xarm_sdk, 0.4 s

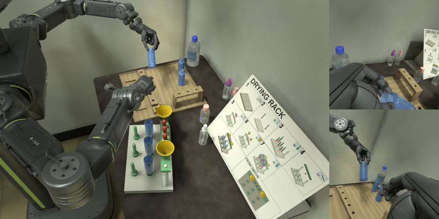R 463 -65 210, 1 52 -86, 75 56 35, 46, tips 12 10 104, 20 68 105, 5 69 106, -8 34 55, -18 33 50. L 552 187 201, -9 -77 -63, -99 2 11, 12, tips 13 -26 104, 20 -50 105, 6 -53 105, -8 -36 48, -18 -34 44. Base. Camera 383 -762 875, 15 65 -75, 97 -24 -1
right.set_servo_cartesian([462.8, -64.8, 210.4, 157.7, -22.4, 135.8])
right.set_gripper_position(487)
right.move_thumb(12.2, 9.5, 104.5)
right.move_index(20.4, 68.1, 105.5)
right.move_middle(4.9, 68.6, 105.8)
right.move_ring(-8.2, 33.6, 55.5)
right.move_little(-17.8, 32.7, 49.7)
left.set_servo_cartesian([551.7, 187.1, 201.2, 169.8, -49.9, -83.6])
left.set_gripper_position(130)
left.move_thumb(12.6, -26.4, 104.4)
left.move_index(19.6, -50.2, 105.3)
left.move_middle(5.6, -52.7, 104.7)
left.move_ring(-8.4, -35.5, 48.3)
left.move_little(-18.4, -34.3, 44.1)
base.move(0.0, 0.0, 0.0)

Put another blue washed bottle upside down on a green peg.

right.set_servo_cartesian([483.6, -39.6, 215.5, 155.3, -39.1, 128.8])
right.set_gripper_position(491)
right.move_thumb(12.3, 9.6, 104.5)
right.move_index(20.4, 68.2, 105.5)
right.move_ring(-8.2, 33.5, 55.5)
right.move_little(-17.6, 32.8, 49.8)
left.set_servo_cartesian([548.6, 169.2, 202.3, 158.8, -65.6, -72.6])
left.set_gripper_position(0)
left.move_thumb(13.6, -33.4, 102.5)
left.move_index(18.8, -45.9, 103.9)
left.move_middle(5.4, -50.1, 103.8)
left.move_ring(-8.5, -35.6, 48.0)
left.move_little(-18.1, -34.3, 44.2)
base.move(0.0, -0.1, 0.0)
